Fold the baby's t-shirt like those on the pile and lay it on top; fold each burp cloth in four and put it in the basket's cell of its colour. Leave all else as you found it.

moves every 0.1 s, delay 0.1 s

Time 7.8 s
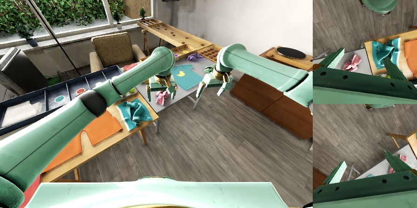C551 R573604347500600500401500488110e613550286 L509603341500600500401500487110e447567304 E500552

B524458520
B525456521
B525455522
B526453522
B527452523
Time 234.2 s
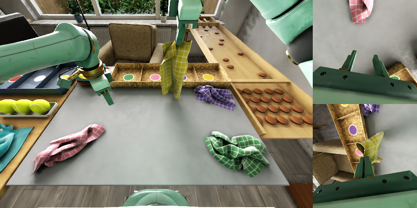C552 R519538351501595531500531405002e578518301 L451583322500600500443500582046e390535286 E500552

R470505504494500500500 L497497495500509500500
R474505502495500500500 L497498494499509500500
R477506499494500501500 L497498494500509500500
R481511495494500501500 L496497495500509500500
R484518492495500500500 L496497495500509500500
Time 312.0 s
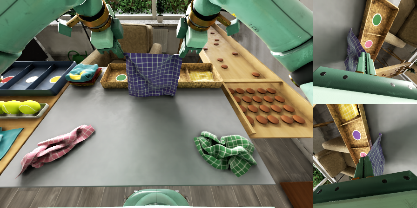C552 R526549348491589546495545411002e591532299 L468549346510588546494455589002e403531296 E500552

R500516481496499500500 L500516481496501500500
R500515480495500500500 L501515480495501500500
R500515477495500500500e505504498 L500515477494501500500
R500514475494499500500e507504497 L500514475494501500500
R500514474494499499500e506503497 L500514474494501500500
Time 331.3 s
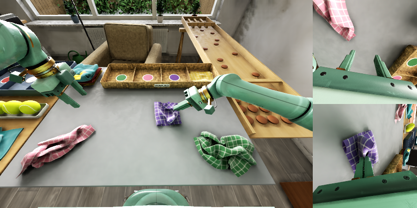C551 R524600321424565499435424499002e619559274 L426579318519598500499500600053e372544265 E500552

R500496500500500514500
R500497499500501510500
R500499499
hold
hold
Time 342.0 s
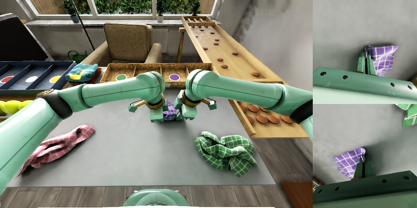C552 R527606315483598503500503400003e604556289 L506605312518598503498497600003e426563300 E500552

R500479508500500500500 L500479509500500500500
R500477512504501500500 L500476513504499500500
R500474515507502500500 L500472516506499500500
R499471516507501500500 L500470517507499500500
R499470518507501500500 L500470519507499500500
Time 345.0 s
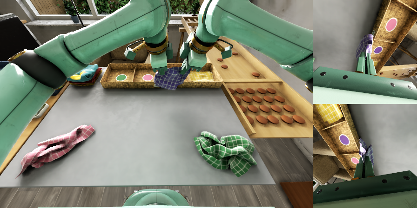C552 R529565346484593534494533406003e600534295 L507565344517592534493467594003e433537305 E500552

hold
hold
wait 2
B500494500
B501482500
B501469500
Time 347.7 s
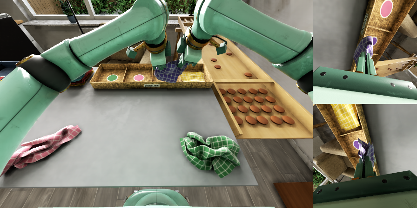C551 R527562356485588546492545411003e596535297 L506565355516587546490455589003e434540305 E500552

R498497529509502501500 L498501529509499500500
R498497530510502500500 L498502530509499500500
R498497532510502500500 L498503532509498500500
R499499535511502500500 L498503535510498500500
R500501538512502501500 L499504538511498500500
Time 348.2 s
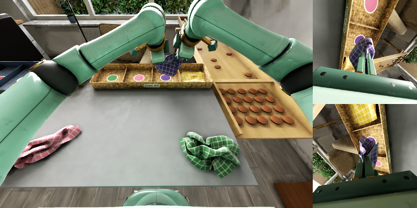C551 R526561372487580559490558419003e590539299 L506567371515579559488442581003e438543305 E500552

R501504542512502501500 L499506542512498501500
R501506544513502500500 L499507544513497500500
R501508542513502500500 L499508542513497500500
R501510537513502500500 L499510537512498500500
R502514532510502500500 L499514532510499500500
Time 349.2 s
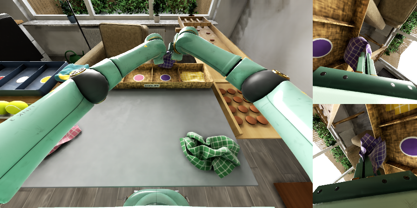C552 R526574406490557581486580442003e574549303 L506580405512557582484420558003e458548303 E500552

L499500499501499500500
hold
hold
hold
L499499500
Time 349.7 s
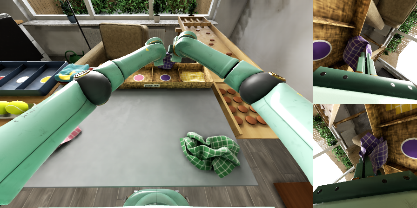C552 R526575407490556582485581443003e573550303 L506581406511556582484419557003e459548302 E500552

hold
hold
hold
hold
hold
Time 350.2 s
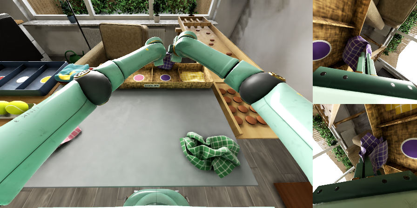C552 R526575407490556582485581443003e573550303 L506581406511556582484419557003e459548302 E500552

hold
R500504498499500500500 L499505498499500501500
R500510497498500500500 L499511497498500501500
R501513495498500500500 L499514496497500500500
R501512493497500500500 L500513494496500500500
R501510487495499500500 L499510489494501500500
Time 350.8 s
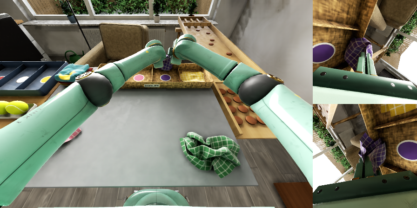C552 R526579406490558581486579441003e573552302 L506585405512558581484421559003e459550302 E500552

R501509482493499500500 L499509485493501500500
R501509478492498500500 L499509483491501500500
R501510477491498500500e513499498 L499510481491501501500
R501512477490498500500 L499511482491502501500
R501514479490499500500 L498512483490502500500
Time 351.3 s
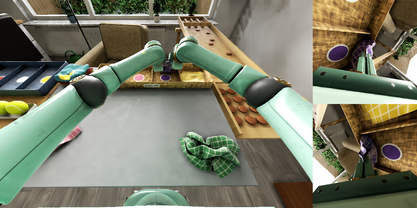C552 R526585396488568572487571431003e579553301 L506590397513568572486429569003e454552303 E500552

R500515481490499500500 L498513485490501500500e496500500
R501516481491498500500 L499514486490501500500
R501515482491498500500 L499513486491501500500
R501515483490498500500 L499513486491501501500
R500513485491499500500 L498511488492501501500
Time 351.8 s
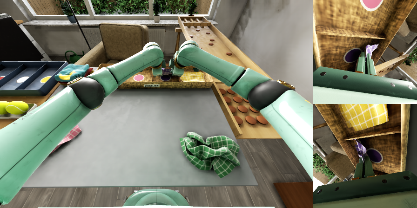C551 R526593388486579560489559420003e582555300 L506597390515579559488442580003e451554303 E500552

R500512486493499500500 L499510489493501500500
R500512486494499500500 L499508489494501500500
R500512486493498500500 L499507490494501500500
R501511487493498499500 L499506490494501500500
R501509489494499500500 L500506491494500500500
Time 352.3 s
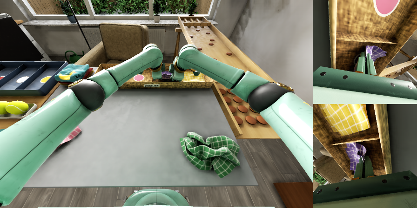C552 R526600381484585550491549413003e582557299 L506601384517585549491452587003e451556303 E500552

R501506492496500500500 L499503494496500500500
hold
hold
hold
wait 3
R500502498 L499501499
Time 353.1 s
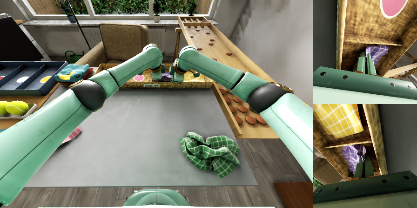C552 R526602379484588546491545411003e583557299 L506603382517588545491456589003e451556302 E500552

R500504498500499500514 L499503498500499501514
R500503500500499500508 L499502500500499500508
R500499502500500500503 L500499502500500500511
R500497504 L500497503
R500496503 L500496502
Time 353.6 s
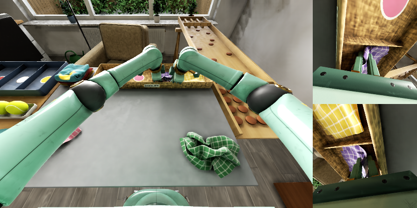C552 R526603380484588546492545411020e582558299 L505604383516588545491456589020e452556302 E500552

R500494497 L500494496
R500491491 L500491489
R501486489 L499488485
R501481489 L500484485
R500476489 L500478485
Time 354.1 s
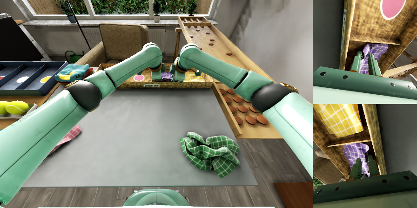C552 R527598377484587546491545411020e584556299 L505599379516588545491456589020e448557303 E500552

R500472488 L500473484
R502470484 L497469481e483489503
R505471481 L494469480e481488503
R504481486 L496479486
hold
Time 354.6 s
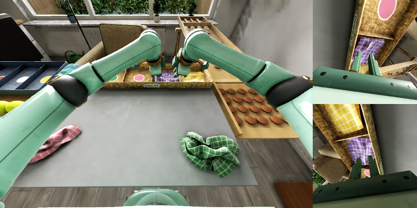C551 R528584370484587546491545411020e590550298 L504586370517587546491455589020e439553304 E500552

R500500499 L500499499
hold
B499500500
B492497500
B478493500
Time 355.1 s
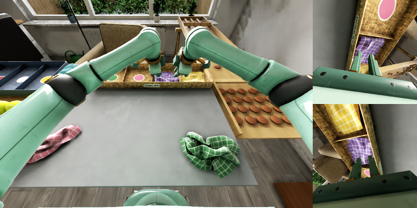C552 R528583369484588546492545411020e591549298 L504585370517588545491456589020e438552304 E500552

B463489500
B453486500
B448483501
B447483501
B454486499
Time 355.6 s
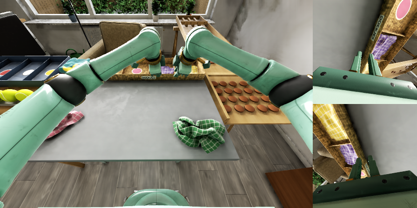C551 R528583369484588546492545411020e590549301 L504585370517588545491456589020e437552307 E500552

B465490499
B480495499
hold
hold
hold
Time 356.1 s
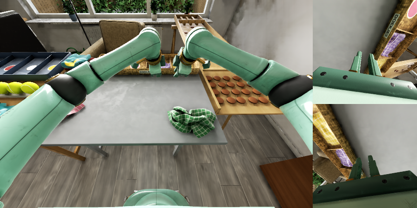C552 R528584369484588546492545411020e591549298 L504585370516588545491456589020e438552304 E500552

hold
hold
hold
hold
hold
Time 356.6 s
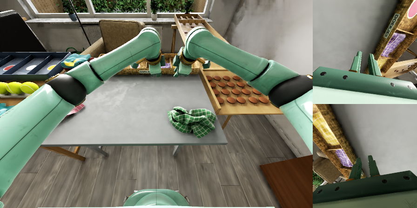C552 R528584369484588546492545411020e591549298 L504585370516588545491456589020e438552304 E500552

R501499498500500500504 L500499498500501500504
R505497494499502500500 L500498494499503501500
R511495489497504500503 L500496489498506503503
R517492482495505501500 L501494482497510505500
R520492477494506501500 L502494478497513506504
R522492475493507501500 L502495476496514507500
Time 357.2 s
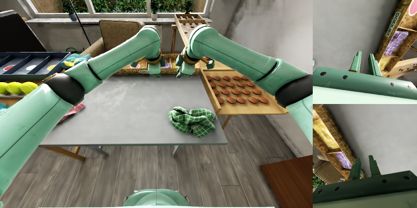C552 R532582365486589543487541410023e595547296 L504584365517589541500458591024e437551304 E500552

R521493475492508500503 L502495476495515507500
R521493474492508500500 L502496477495515507500
R520493472492508501500 L502497478496514507504
R519495471492509501500 L502497478496514507500
R516496470492509501504 L503497478496514507500
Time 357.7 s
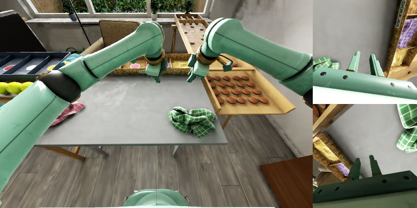C552 R543578351489594533474530408026e606542291 L505582354515594531529466590028e436549304 E500552

R512497471491509501500 L502498479495514506500
R509498471491509500500 L503499480495515506503
R505499471492509500500 L503499481496515506500
R503500471493510500500 L504500482497515505500
R501501471494510500500 L504501482497515504500
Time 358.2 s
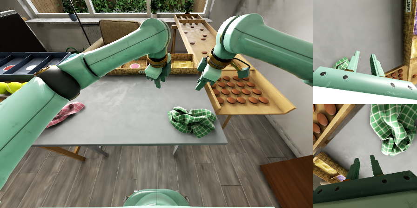C552 R549577336493597522459517410030e612537286 L506581344511597520555477580031e437546305 E500552

R501502471495511500503 L504502482496515504500
R501503471495511500500 L505502483496515504500
R501505471495511499500 L505502483497516504503
R499507470495511499500 L506503483497516503500
R499508471495511500500 L506504484497516503503
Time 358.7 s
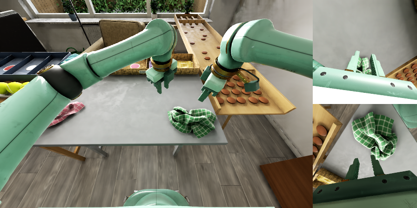C551 R549579321496599514442509419033e616533283 L508582335508599512576486563032e439546305 E500552

R499509471495510500500 L506505485497515503500
R498510471495510500504 L507505484497515504500
R497511471496511499500 L507505485497515504500
R497512471496511499500 L507506486497516503500
R497514470495511500500 L507507486497516503500
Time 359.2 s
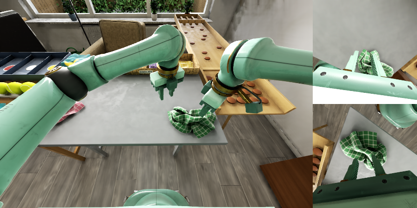C551 R548584306499600507427504431037e617532281 L512584327504600505592494540035e443547305 E500552

R496514471495510500500 L507507487497515503505
R496511477496508500500 L506506490498512503500
R497508484497506500500 L505505492498508502497
R498504492 L502502496499504501500
hold
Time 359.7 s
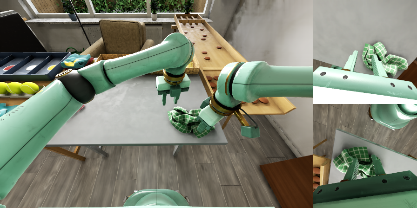C551 R547591294500600500417500444037e617533281 L515588322500600500599500517037e447549304 E500552

hold
hold
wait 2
R501504501501500499500 L497509498500501499503e496513498
R501508503 L494517498500502498496e492522496
R501509503501500498500 L492521498500502498500
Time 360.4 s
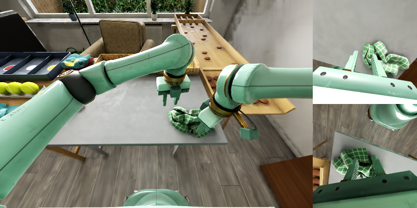C551 R546592294500600500417500445037e617534282 L515589322500600500599500515040e447551304 E500552

R501509502 L493520498501502498500
R501509501501500498500 L496518498
R500509501 L498517499500501499500
R500510500501500499500 L499517499500501499500
R500510499 L500517499500501499503
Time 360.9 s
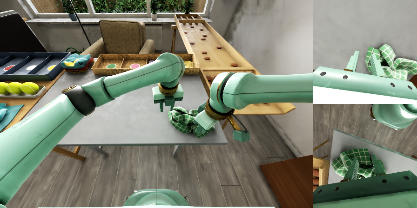C551 R547597295503600501417503445037e616536283 L512600321503600500599497512033e443561302 E500552

R500510499 L500514499
R500510499 L501511500500500500495
R500510500 L505507500
R500509499 L510504500
R500508499 L511501501
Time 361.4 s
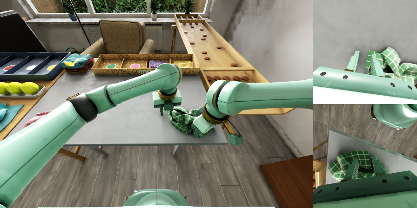C552 R547603295504600502417504445037e616540283 L513607321504600500599496511031e444567300 E500552

R500507500 L510500501
R500505500 L506500501
hold
hold
L500499499
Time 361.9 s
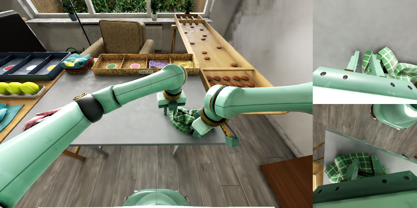C551 R547606295503600502417504445037e615542283 L517607322504600500599496511031e448567299 E500552

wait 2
R500503500 L503499500
R500506500 L506499500
R500508499 L505500500
R500507499500500500496 L502502500
R500504500 L500503499
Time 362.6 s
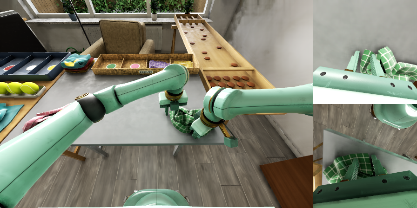C552 R547608295503600502417504445037e615544283 L518607322504600500599496511031e449566299 E500552

R502502501500500500495 L500503499500500500496
hold
R502502501501500499492 L501502500500500500495
R503502501 L502502500
R502502501500500499497 L502502500500500499496
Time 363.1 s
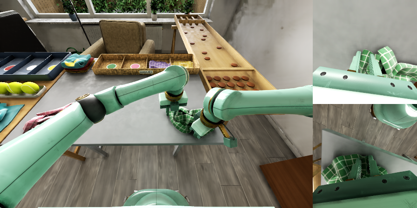C551 R547609295503600502417504445021e616544283 L519608322504600500599497511023e450567299 E500552

R503502501 L503502500
R503502501500500499494 L502502500500500499494
R503502501
R502502501501500500497 L501502500500500500496
R502502501 L502502500
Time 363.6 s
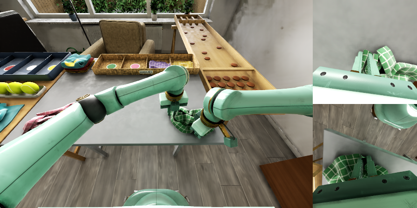C551 R548609295504600502417505444012e616544283 L519608322505600500599495511015e450567299 E500552

R502502501500501500496 L502502500500500500494
R502502501
R502502501500500499500 L501502500
hold
R502502501 L501503500500500499495
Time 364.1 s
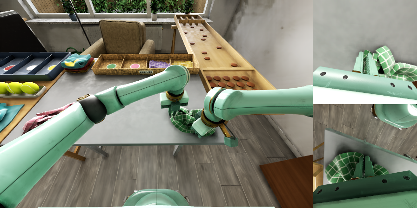C551 R549609296505600503417505445004e616544283 L520608322505600500599495512010e451567299 E500552

L501503500
L501504500
hold
hold
hold
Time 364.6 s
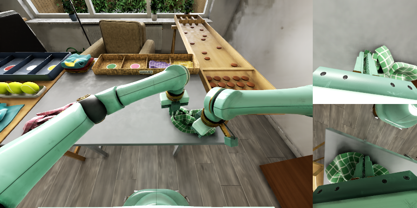C551 R549609296505600503417506445004e616544283 L520608322506600500599494512008e451567299 E500552

L501503499
L501502499
R501501500
R501500500 L500502500
L500502500
R501499500500500500495 L500502500
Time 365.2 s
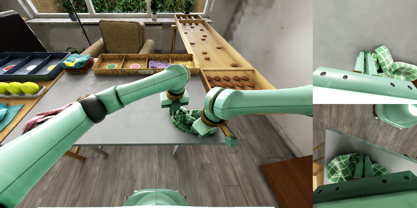C551 R549608296505600503417506445003e616544282 L521607322506600500599494512004e451567299 E500552

L500501499
hold
hold
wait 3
R500494500499500501500 L497494500500499502500
R500487501498499503500 L495488500500498503500
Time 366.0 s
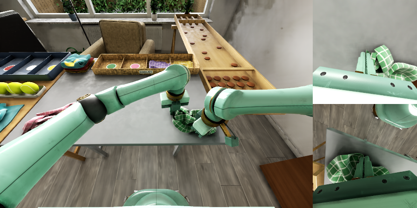C551 R549608296505600503417506445002e616544282 L521607322506600500599494512002e451567299 E500552

R500482502498499504500 L494483501500497504500e502486505
R500481503498498503500 L494482501499496504500
R501480505499495502500 L493480502500493502500
R501479507500492501500 L492479502501489500500
R502477509501490500500 L491477502501487499500
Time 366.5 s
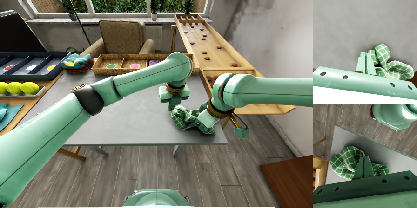C552 R549599298500600500420500440002e619539280 L517598323500600501598500521002e450560302 E500552

R502476511501490500500 L491476502500486499500
R502475513501490501500 L490474503500486500500
R502475514501490501500 L489474503501486500500
R502475515502490500500 L490475503501486499500
R501477515502490500500e498494502 L491477503500487499500
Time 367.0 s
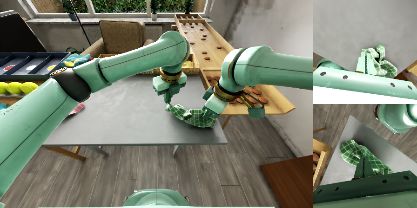C551 R550586305498600502432500427002e619533279 L512586324501600503590498544002e444548305 E500552

R501485510 L495485502500492500500
R501495503500498500500
L500500500500500500500
hold
hold
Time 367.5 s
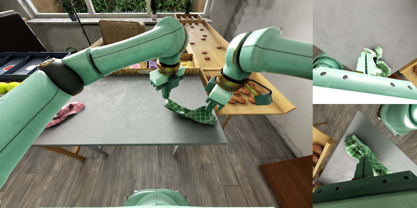C551 R551581308498600503438501422002e619531280 L510581325502600503585497553002e442542305 E500552

L500499499
hold
R500500500
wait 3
R500491506501495500500 L497491502501494499500
R501482514503491500500 L494482506502488498500
R501477518504490500500 L492477508503485497500
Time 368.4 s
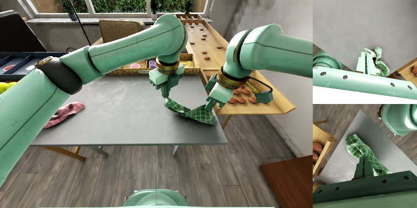C552 R551579310498600504441502419002e618531280 L509578325502600504582496557002e441541305 E500552

R502478518504490500500 L492478508502485497500
R502478520504490500500 L493478510502485497500
R501478521504490500500 L494478511502485498500e495486499
R501479522504490500500 L494479511503485498500
R501479521504490500500 L494479511503485498500
